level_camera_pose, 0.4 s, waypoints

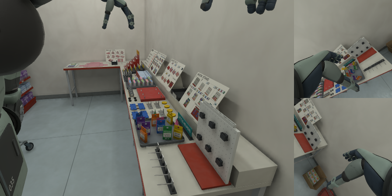R 127 -31 287, 0 100 0, 91 0 41, 81, tips 13 -10 103, 18 89 104, 3 89 105, -11 90 102. L -100 -7 654, 0 100 0, -91 0 -41, 81, tips 13 10 103, 18 -89 104, 3 -89 105, -11 -90 102. Base. Camera 1523, 0 38 93, 100 0 0
R532492322500600500591500541081t500500500i500500500m500500500r500500500 L475498413500600500409500459081t500500500i500500500m500500500r500500500 B500500500

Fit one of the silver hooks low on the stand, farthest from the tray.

L475498414500600500409500459081 B541615396
